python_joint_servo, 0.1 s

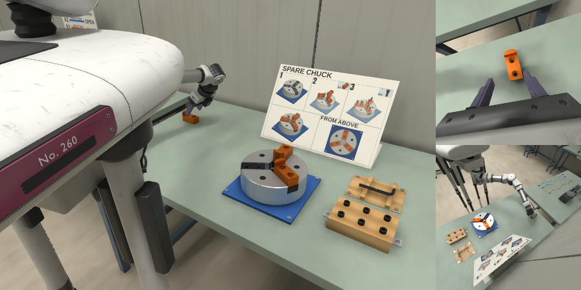R joints -35 102 106 68 107 90 -105, 913 149 924, 17 56 -81, 95 -31 -2, 63. Torso joints 609. Base. Camera -150 -406 1463, 79 33 -52, 36 -93 -4
arm.servo_j([-0.607, 1.788, 1.854, 1.193, 1.868, 1.563, -1.833])
arm.gripper.move(0.063)
torso.move(0.609)
base.move(0.000, 0.000, 0.000)

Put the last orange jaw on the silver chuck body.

arm.servo_j([-0.572, 1.763, 1.872, 1.069, 1.885, 1.531, -1.775])
